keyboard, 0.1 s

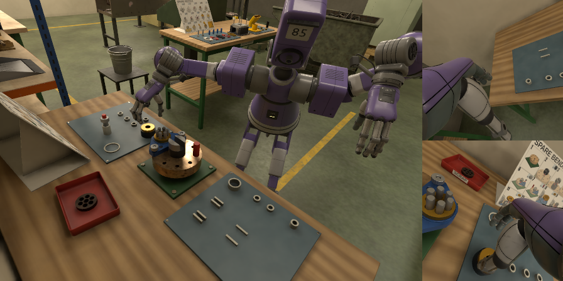R -192 499 788, 0 100 -1, -78 -1 -62, 68, tips 15 5 124, 24 88 125, 6 88 125, -10 40 65. L 417 348 515, 0 100 0, 34 0 94, 96, tips 15 12 123, 21 -106 124, 4 -106 125, -13 -107 122. Base. Camera 604, 5 60 80, 100 -8 0

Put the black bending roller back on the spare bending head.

R> a6 f12 w8
